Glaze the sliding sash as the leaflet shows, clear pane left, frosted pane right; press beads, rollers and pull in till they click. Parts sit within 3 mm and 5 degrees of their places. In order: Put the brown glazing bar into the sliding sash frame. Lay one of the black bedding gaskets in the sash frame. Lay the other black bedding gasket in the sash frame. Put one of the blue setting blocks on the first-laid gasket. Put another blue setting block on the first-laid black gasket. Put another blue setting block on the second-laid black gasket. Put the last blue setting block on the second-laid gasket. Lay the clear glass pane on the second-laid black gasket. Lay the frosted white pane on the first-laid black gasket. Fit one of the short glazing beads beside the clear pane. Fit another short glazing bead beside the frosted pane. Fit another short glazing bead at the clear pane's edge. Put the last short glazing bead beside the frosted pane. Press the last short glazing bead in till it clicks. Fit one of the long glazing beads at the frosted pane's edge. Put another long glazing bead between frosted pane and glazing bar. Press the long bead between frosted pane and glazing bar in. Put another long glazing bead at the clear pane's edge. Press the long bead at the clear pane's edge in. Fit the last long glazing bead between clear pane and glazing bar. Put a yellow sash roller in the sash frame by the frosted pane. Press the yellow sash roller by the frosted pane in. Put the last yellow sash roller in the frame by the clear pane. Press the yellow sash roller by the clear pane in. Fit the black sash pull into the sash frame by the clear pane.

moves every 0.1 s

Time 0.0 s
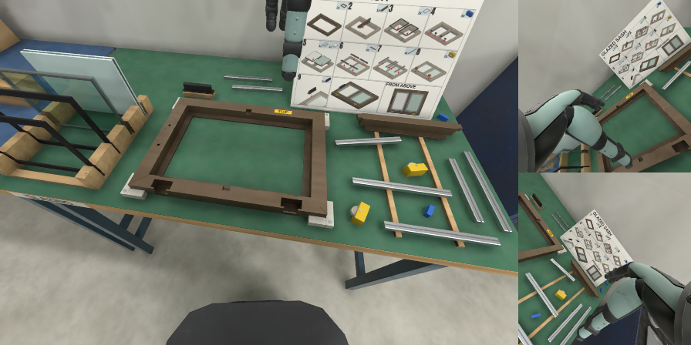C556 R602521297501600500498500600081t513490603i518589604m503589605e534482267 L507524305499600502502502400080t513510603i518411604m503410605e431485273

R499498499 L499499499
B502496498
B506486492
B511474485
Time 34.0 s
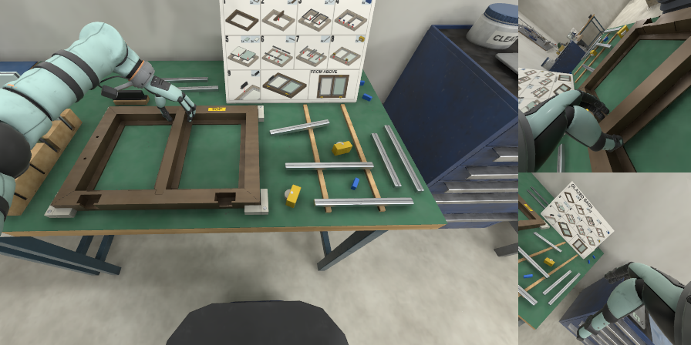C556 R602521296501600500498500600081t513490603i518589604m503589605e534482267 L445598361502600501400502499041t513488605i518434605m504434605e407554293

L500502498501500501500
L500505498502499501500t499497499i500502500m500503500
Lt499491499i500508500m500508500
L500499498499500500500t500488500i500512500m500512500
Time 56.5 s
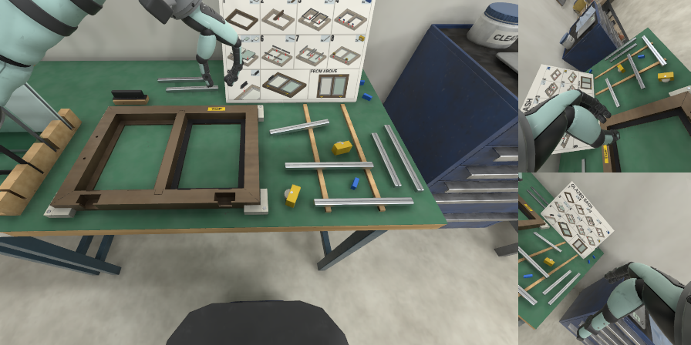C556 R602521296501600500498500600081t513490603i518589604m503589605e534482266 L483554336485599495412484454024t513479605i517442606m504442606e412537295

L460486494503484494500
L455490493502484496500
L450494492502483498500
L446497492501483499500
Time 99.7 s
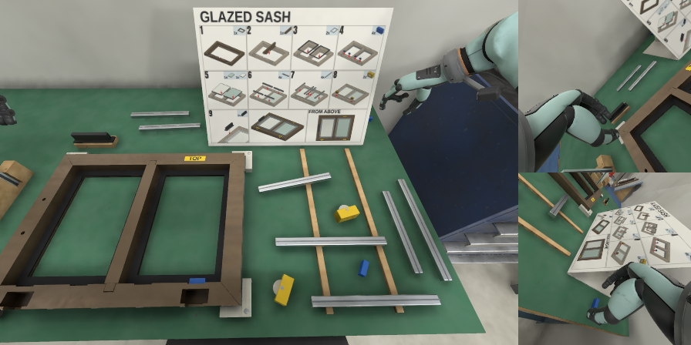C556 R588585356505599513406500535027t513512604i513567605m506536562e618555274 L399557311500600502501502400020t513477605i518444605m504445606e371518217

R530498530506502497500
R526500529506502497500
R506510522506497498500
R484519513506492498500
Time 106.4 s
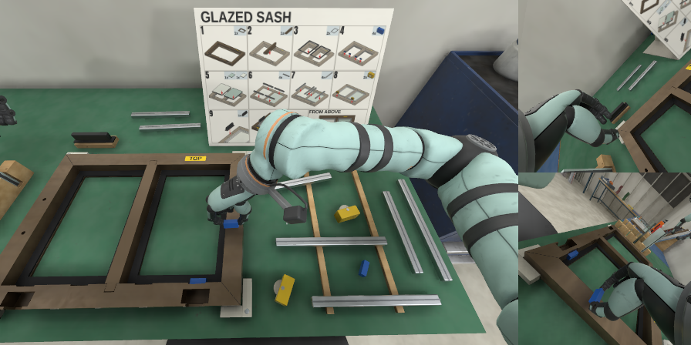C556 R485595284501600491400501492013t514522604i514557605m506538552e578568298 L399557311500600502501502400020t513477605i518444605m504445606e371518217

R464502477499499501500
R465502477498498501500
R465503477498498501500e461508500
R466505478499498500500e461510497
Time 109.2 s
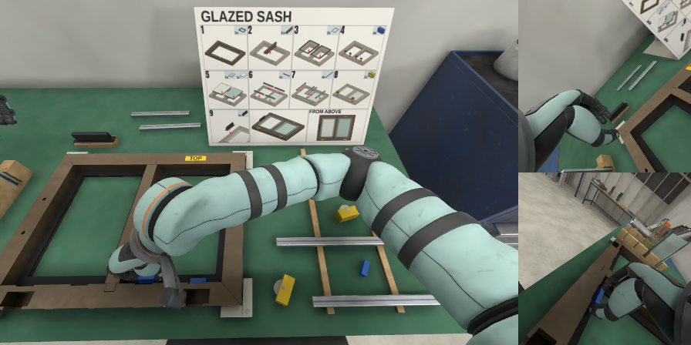C556 R451602263498599485400498499017t513519605i514560605m506538552e542574297 L399557311500600502501502400020t513477605i518444605m504445606e371518218

Rt500494500i500505500m500500505
Rm500500505
Ri499501500m500500505
Rm500500505
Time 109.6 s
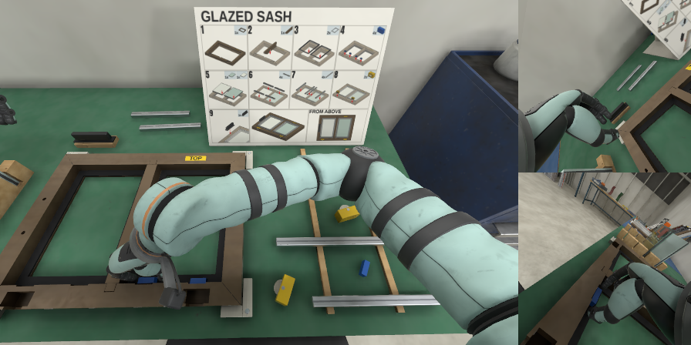C556 R451602263498599485400498499025t513513605i513565605m506537558e542574297 L399557311500600502501502400020t513477605i518444605m504445606e371518218

hold
hold
hold
R501496500
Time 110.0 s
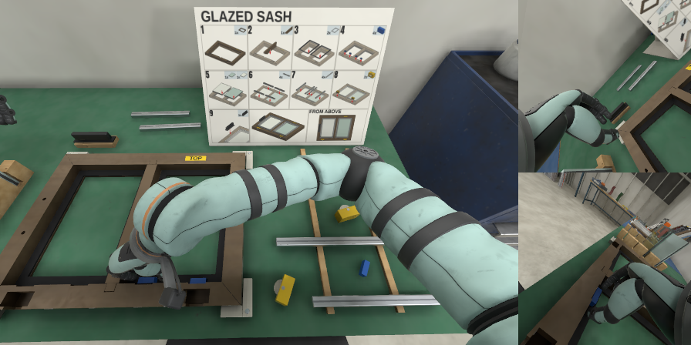C556 R451601263498599485400498499025t513513605i513565605m506537562e542574297 L399557311500600502501502400020t513477605i518444605m504445606e371518218

R501492502
R501489503
R501488504
R501491503
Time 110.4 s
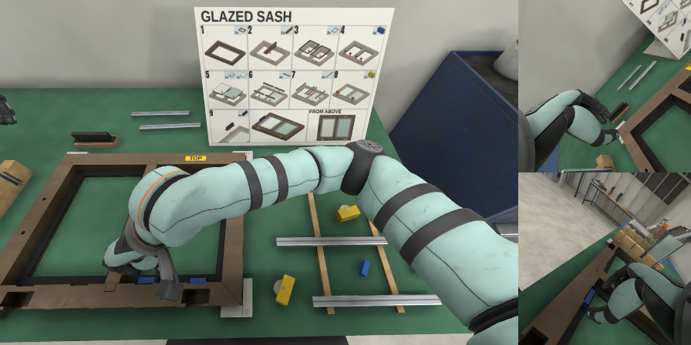C556 R451597264498599485400498499025t513513605i513565605m506537562e542571298 L399557311500600502501502400020t513477605i518444605m504445606e371518218

hold
R501498499
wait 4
R501499500
hold
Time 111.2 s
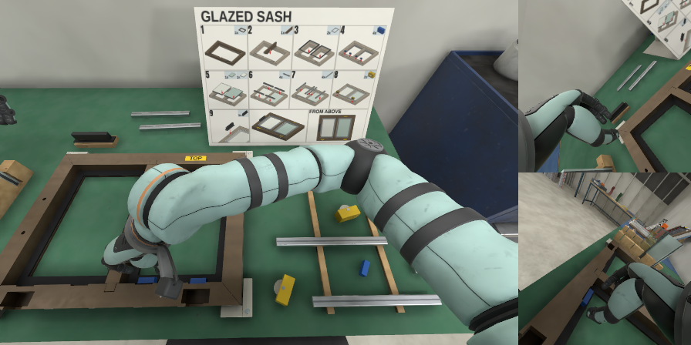C556 R451597265498599485400498499025t513513605i513565605m506537562e542570298 L399557311500600502501502400020t513477605i518444605m504445606e371518218

hold
hold
R508500500
R514502501
R516504501
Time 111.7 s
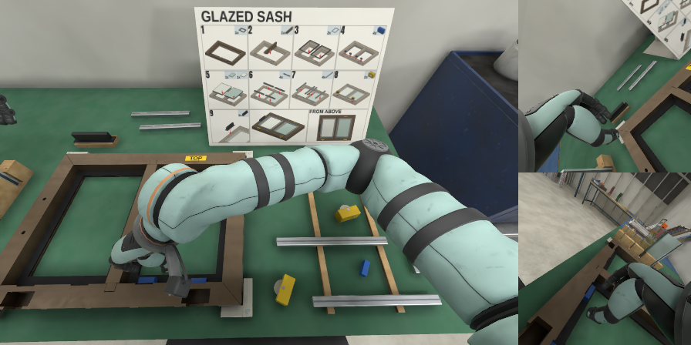C556 R454598265498599485400498499025t513513605i513565605m506537562e545571299 L399557311500600502501502400020t513477605i518444605m504445606e372518218

R515504501
R510506499
R504507498
R501506496
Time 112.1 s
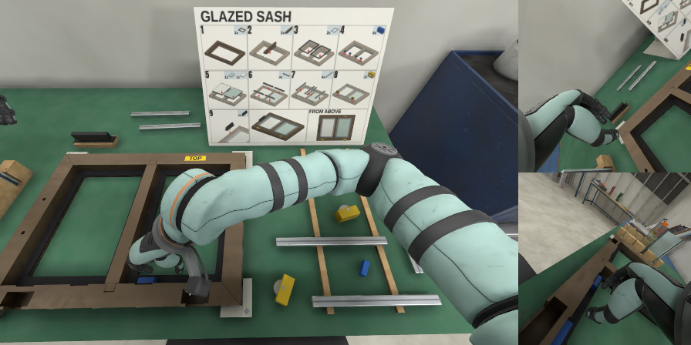C556 R458601265498599485400498499025t513513605i513565605m506537562e549574298 L399557311500600502501502400020t513477605i518444605m504445606e371518217

R501504495
R501502495
R502500495e499504498
R503499495e500504498
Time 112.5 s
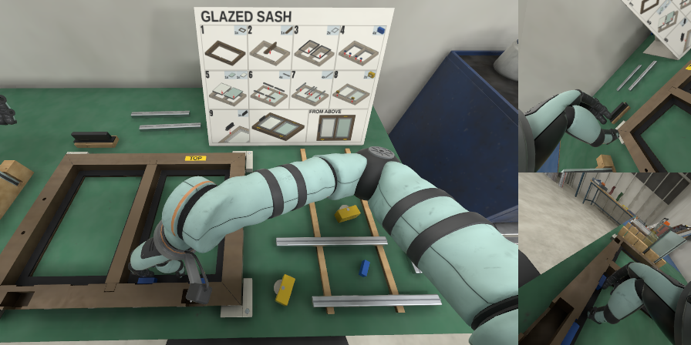C556 R458603264498599485400498499025t513513605i513565605m506537562e549575298 L399557311500600502501502400020t513477605i518444605m504445606e371518218

R503498496
hold
R501498499
R501495503
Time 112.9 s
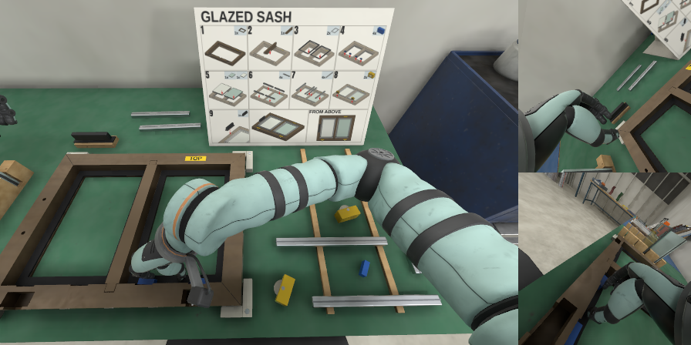C556 R459603263498599485400498499026t513513605i512565605m506537562e549576298 L399557311500600502501502400020t513477605i518444605m504445606e371518217

R501492507
R501488507
R501486505
R501491502
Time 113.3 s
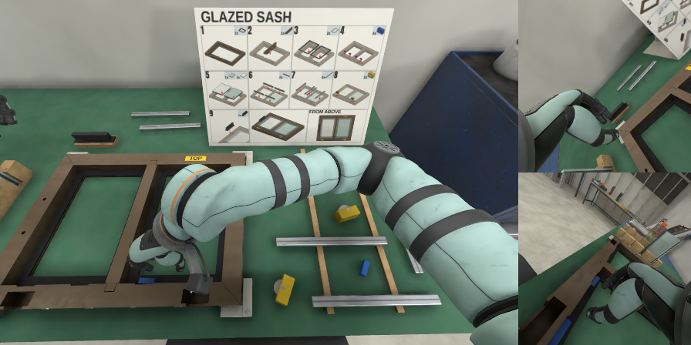C556 R459598266498599485400498499026t513513605i513565605m506537562e550572299 L399557311500600502501502400020t513477605i518444605m504445606e371518218

hold
hold
R498504498
R496509497
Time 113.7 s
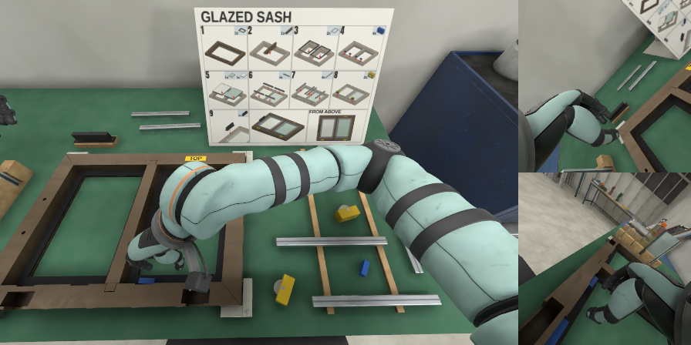C556 R459598266498599485400498499026t513513605i513565605m506537562e549572299 L399557311500600502501502400020t513477605i518444605m504445606e371518218

R497510496
R500508495
R502504494
R502500494
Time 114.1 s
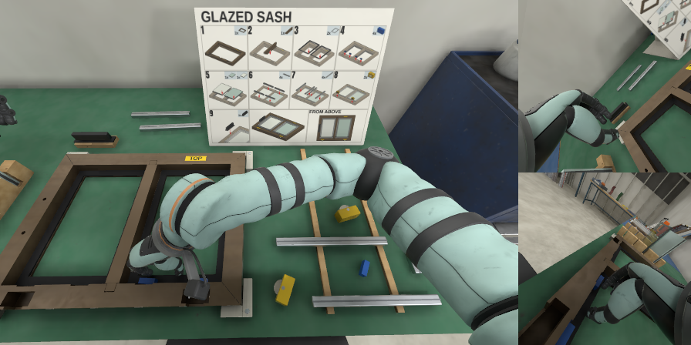C556 R457603264498599485400498499026t513513605i513565605m506537562e549575298 L399557311500600502501502400020t513477605i518444605m504445606e371518218

R501499495
R501499497
hold
hold
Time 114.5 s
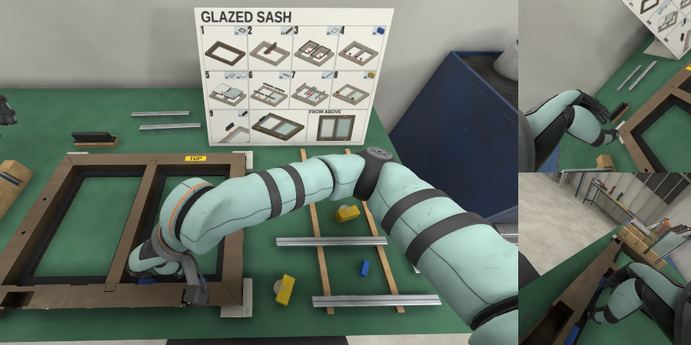C556 R458603263498599485400498499025t513513605i513565605m506537562e548575298 L399557311500600502501502400020t513477605i518444605m504445606e371518218

R501496504
R501492509t499501500
R501487507
R501485502
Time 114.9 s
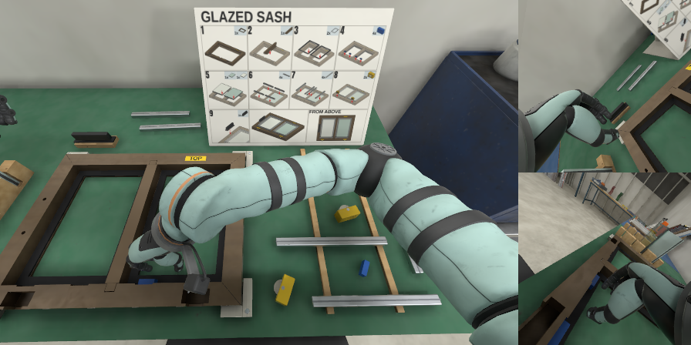C556 R458600266498599485400498499025t512514605i513565605m506537562e549573299 L399557311500600502501502400020t513477605i518444605m504445606e371518218

R501490500
hold
Rt500499500
hold
L501498501
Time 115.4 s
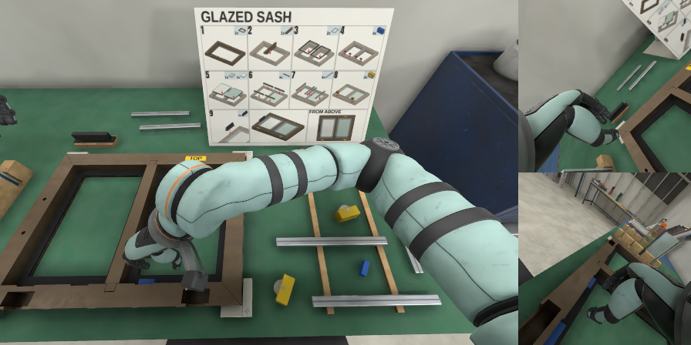C556 R458598266498599485400498499025t512514605i513565605m506537562e549571299 L399557311500600502501502400020t513477605i518444605m504445606e371518218

L503498508500502500500
L506498518500505500500
L510499530500509500500
L513499539500511500500
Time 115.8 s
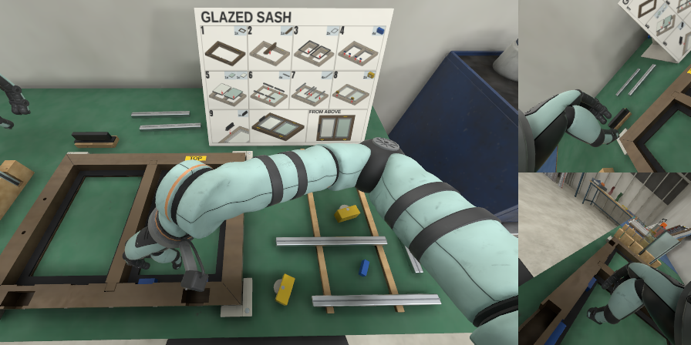C556 R458598267498599485400498499025t512513605i513565605m506537562e549571300 L401557319500600501493502400020t513477605i518444605m504445606e370521228

L513498544501512501500
L513497545501513501500
L515497546501513500500
L516497547501512500500
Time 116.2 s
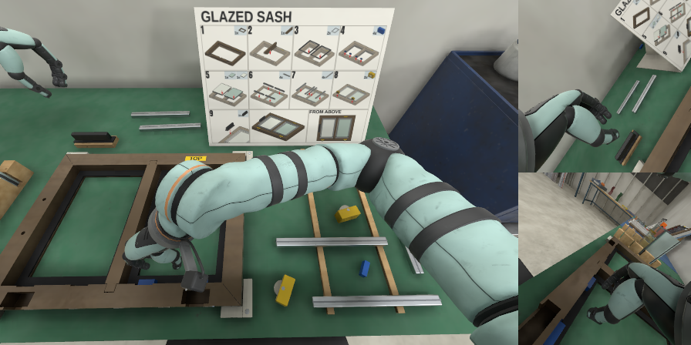C556 R458598266498599485400498499025t512513605i513565605m506537562e549571299 L406557336501600501477501403020t513477605i518444605m504445606e372528250

L514497549502512501500e521512552
L512497549502512501500
L512498547501512501500
L513498545501512501500
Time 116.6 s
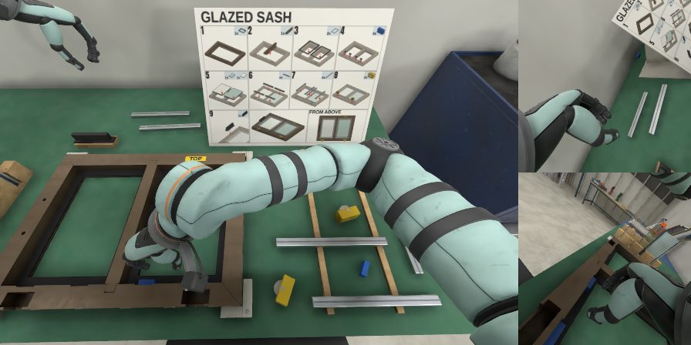C556 R458598266498599485400498499025t512513605i513565605m506537562e549571299 L412557360501600500456501410020t513477605i518444605m504445606e383533272

L512497541502511501500
L510496535502509501500
L508497525502507501500
L506498515501505501500
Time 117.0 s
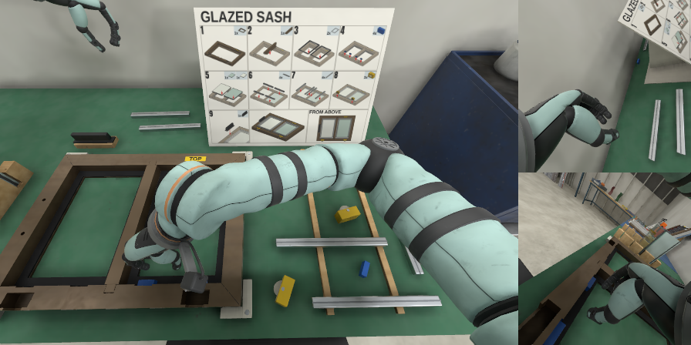C556 R458598266498599485400498499025t512513605i513565605m506537562e548571299 L416556376501600501443501418020t513477605i518444605m504445606e401534288

L503498507
hold
hold
hold
